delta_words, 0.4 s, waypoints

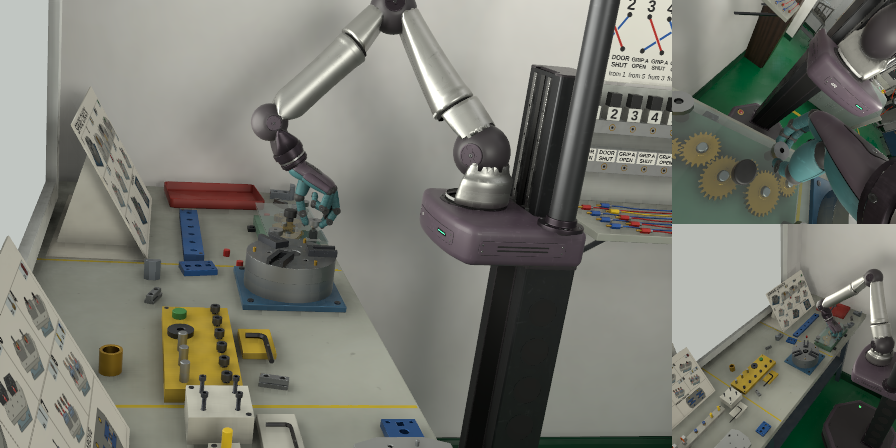R 17 559 1804, 1 100 0, 100 -1 9, 21, tips 15 29 124, 24 66 126, 6 64 125, -10 41 58, -21 40 52. Base. Camera 631, 3 30 95, 99 -11 0

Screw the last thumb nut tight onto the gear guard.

R left 1 down 1 away 1 cw 9 close 15t502517495i498488497m500491496r500501498l500502499
